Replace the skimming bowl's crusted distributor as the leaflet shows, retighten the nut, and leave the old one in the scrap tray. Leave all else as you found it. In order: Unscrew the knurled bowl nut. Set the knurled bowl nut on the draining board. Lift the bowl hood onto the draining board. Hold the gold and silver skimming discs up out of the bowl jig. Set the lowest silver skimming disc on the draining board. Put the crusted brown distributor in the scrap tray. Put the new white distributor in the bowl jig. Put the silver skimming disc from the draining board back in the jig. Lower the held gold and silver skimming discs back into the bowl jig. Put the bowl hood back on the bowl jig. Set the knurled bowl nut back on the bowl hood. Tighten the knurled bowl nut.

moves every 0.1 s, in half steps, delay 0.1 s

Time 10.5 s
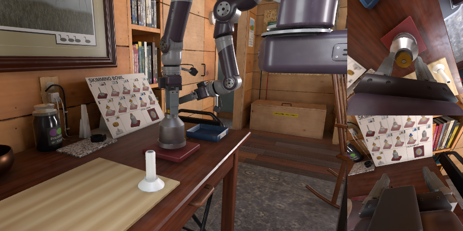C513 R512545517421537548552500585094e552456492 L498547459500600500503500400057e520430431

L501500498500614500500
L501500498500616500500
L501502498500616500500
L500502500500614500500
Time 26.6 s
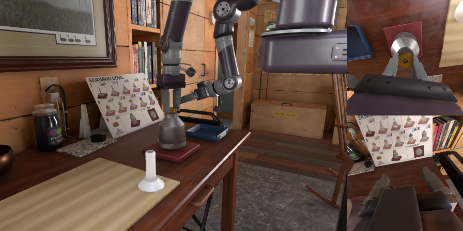C513 R512545517421537548552500585094e552456492 L498546459500600500436500423037e521430430

L505502493500382500500
L505502493500384500500
L507502494500384500500
L506502496500382500500
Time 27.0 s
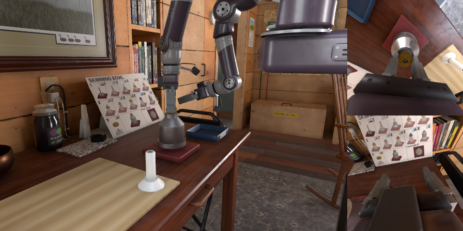C513 R512545517421537548552500585094e552456492 L498546459500600500515500401037e521430430

L506502496500384500500
L506502496500384500500
L504502495500384500500
L504502495500382500500
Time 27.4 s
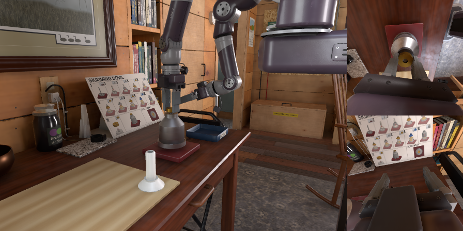C513 R512545517421537548552500585094e552456492 L498546459500600500583500445037e521430430

L503502497500408500500
L503502497500452500500
hold
hold
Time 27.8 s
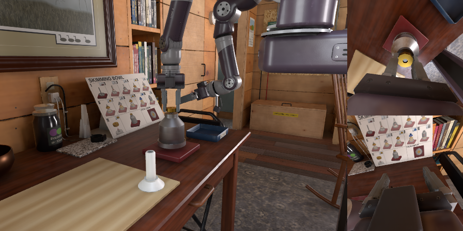C513 R512545517421537548552500585094e552456492 L498546459500600500600500493037e521430430

L503502497500498500520
hold
hold
hold
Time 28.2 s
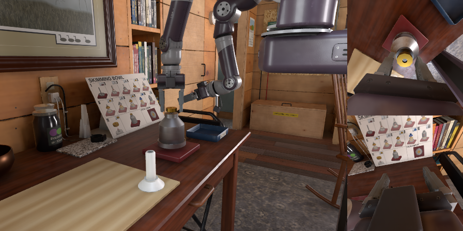C513 R512545517421537548552500585094e552456492 L498546459500600500600500494057e521431430

L501500498500508500500
L501500498500546500500
L501502498502588501500
L501502498502610501500
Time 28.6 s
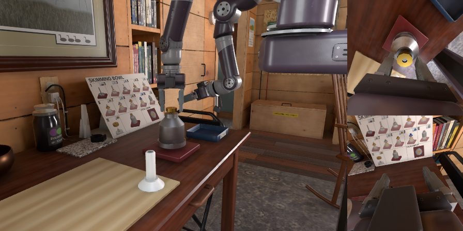C513 R512545517421537548552500585094e552456492 L498546459500600500596500472057e521430430

L501502498500616500500
L501502498500616500500
L503502499500616500500
L501500498500616500500
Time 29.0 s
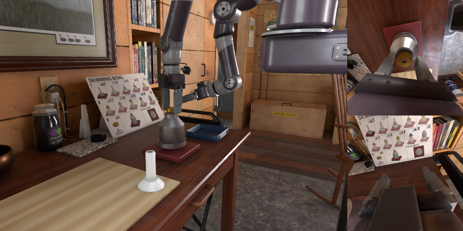C513 R512545517421537548552500585094e552456492 L498546459500600500544500410057e521430430

L501500498500616500500
L501502498500616500500
L503502499500616500500
L503502499500616500500
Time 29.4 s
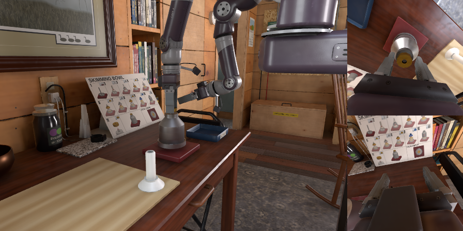C513 R512545517421537548552500585094e552456492 L498546459500600500463500407057e521430430

L501500498500616500500
L501500498500614500500
L501502498500614500500
L501502498500616500500
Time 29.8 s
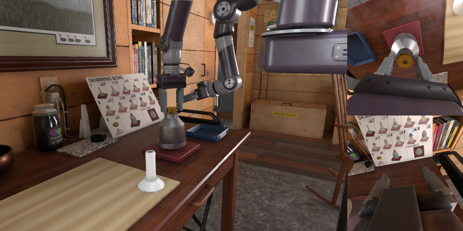C513 R512545517421537548552500585094e552456492 L498546459500600500406500465057e521430430

L501502498499618502500
L501500498499616502500
L501502498500614500500
L501502498500616500500
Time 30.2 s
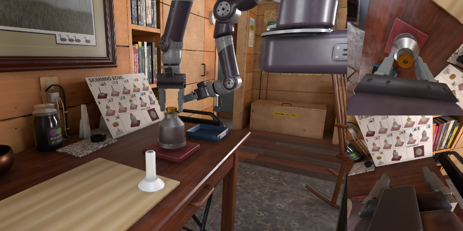C513 R512545517421537548552500585094e552456492 L498546459500600500411500546057e521430430

L501502498500616500500
L501500498500616500500
L501500498500608500500
L503502499500568500500
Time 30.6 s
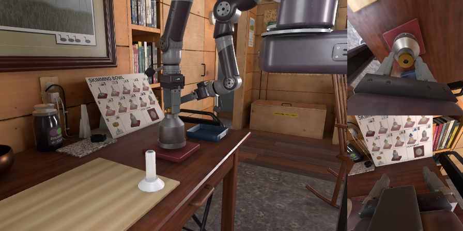C513 R512545517421537548552500585094e552456492 L498546459500600500475500597057e521430430

L503502499500526500500
L501502498502504501500
L501500498502500501469
hold
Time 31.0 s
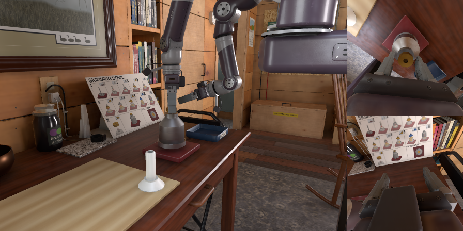C513 R512545517421537548552500585094e552456492 L498546459500600500496500600057e521430430

hold
hold
L502502494498492499500
L502502494498452499500
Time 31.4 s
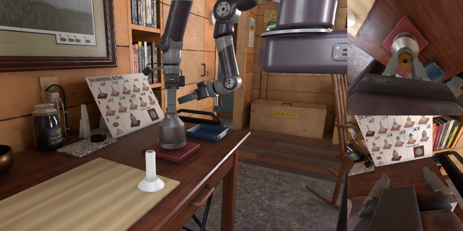C513 R512545517421537548552500585094e552456492 L498546459500600500495500600037e521430430

L502502494500410500500
L502502494500388500500
L502502494500386500500
L502502494500384500500
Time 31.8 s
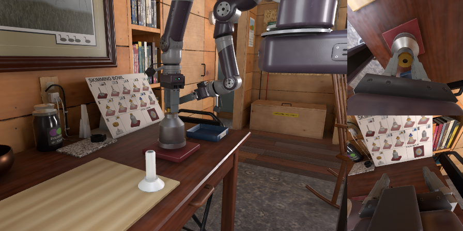C513 R512545517421537548552500585094e552456492 L498546459499600500437500578037e521430430

L502502494500382500500
L502502494500382500500
L502502494500384500500
L502502494500382500500
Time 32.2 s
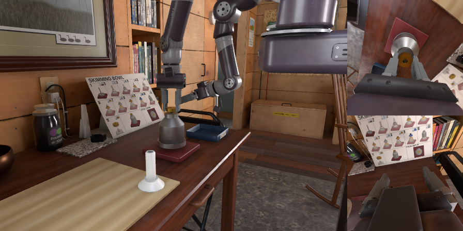C513 R512545517421537548552500585094e552456492 L498546459500600500400500506037e521430430

L503502493500384500500
L503502493500384500500
L505502493500382500500
L505502493500382500500
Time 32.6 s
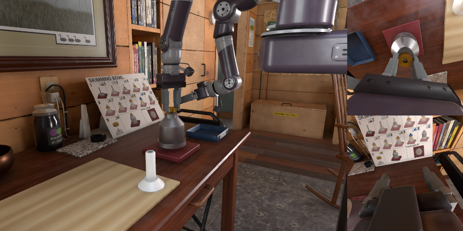C513 R512545517421537548552500585094e552456492 L498545459500600500429500430037e521430429

L505502493500384500500
L504502495500382500500
L504502495500382500500
L504502495500382500500
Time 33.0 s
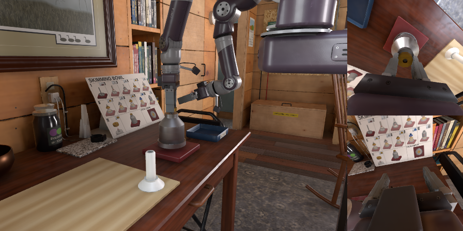C513 R512545517421537548552500585094e552456492 L498545459500600500505500400037e521430429

L504502495500384500500
L504502495500384500500
L504502495500384500500
L504502495499384502500
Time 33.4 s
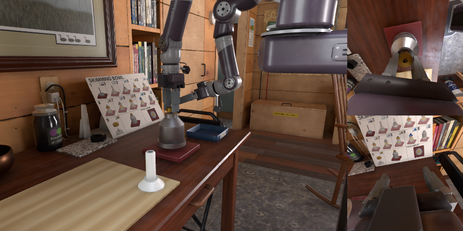C513 R512545517421537548552500585094e552456492 L498545459500600500577500436037e521430429

L504502495499388502500
L504502495500428500500
L504502495500472500500
hold
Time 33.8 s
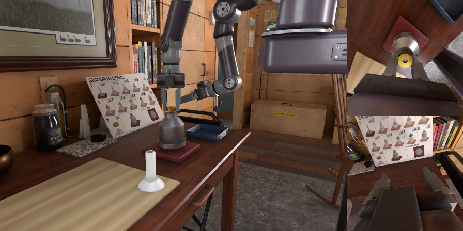C513 R512545517421537548552500585094e552456492 L498545459500600500600500493037e521430429

hold
L503502497500498500520
hold
hold
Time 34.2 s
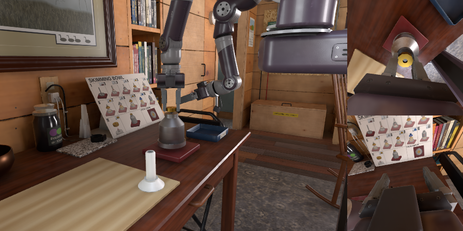C513 R512545517421537548552500585094e552456492 L498545459500600500600500494057e521430429

L501502498
L501502498500508500500
L501502498500542500500
L501500498500582500500
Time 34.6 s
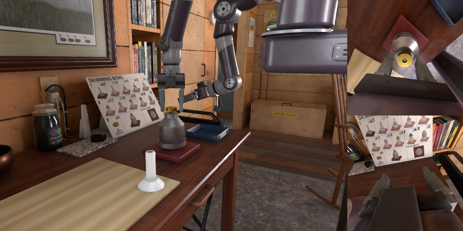C513 R512545517421537548552500585094e552456492 L498546459500600500599500489057e521430429

L501502498500602500500
L501502498500606500500
L501502498500606500500
L501500498500606500500
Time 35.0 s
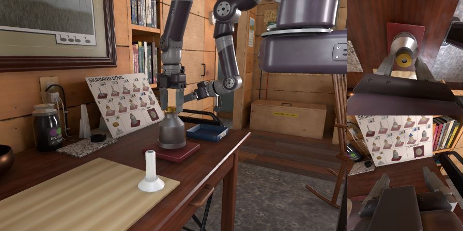C513 R512545517421537548552500585094e552456492 L498546459500600500567500426057e521431429

L501500498500604500500
L503502499500604500500
L503502499500604500500
L501502498500606500500
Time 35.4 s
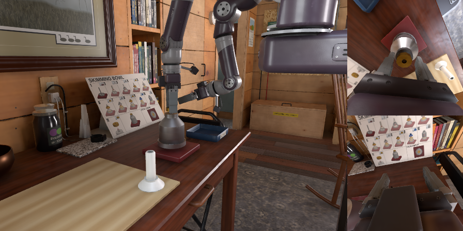C513 R512545517421537548552500585094e552456492 L498546459500600500498500400057e521430429

L501500498500606500500
L501500498500606500500
L501502498500606500500
L501502498500604500500
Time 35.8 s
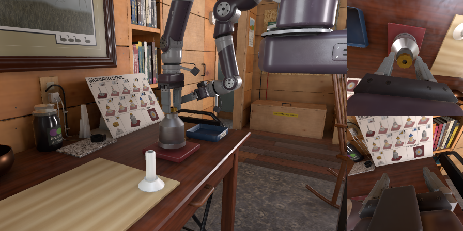C513 R512545517421537548552500585094e552456492 L498545459500600500429500430057e521430429

L500502500500606500500
L500500500500606500500
L501500498500604500500
L503502497500604500500
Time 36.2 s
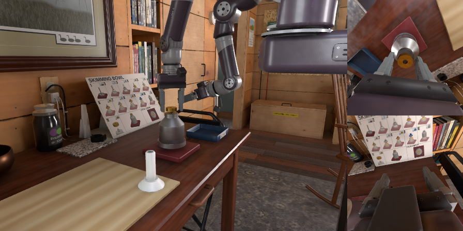C513 R512545517421537548552500585094e552456492 L498545459500600500400500498057e521430429

L503502497500604500500
L501502498500600500500
L500502500500564500500
L501502498
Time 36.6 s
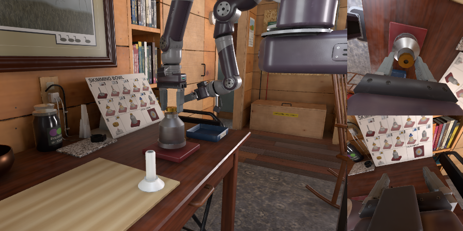C513 R512545517421537548552500585094e552456492 L498546459500600500424500564057e521431429

hold
L501500498500500500469
hold
hold
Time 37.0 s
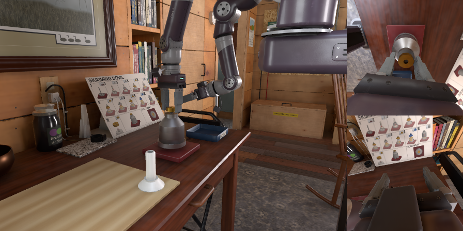C513 R512545517421537548552500585094e552456492 L498545459500600500427500568038e521431429

hold
L504502495500492500500
L504500495500452500500
L503500497500410500500
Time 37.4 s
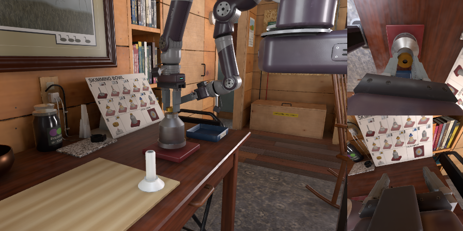C513 R512545517421537548552500585094e552456492 L498545459500600500423500564038e521430429

L503500497500388500500
L503500497500384500500
L503498497500382500500
L503498497500382500500
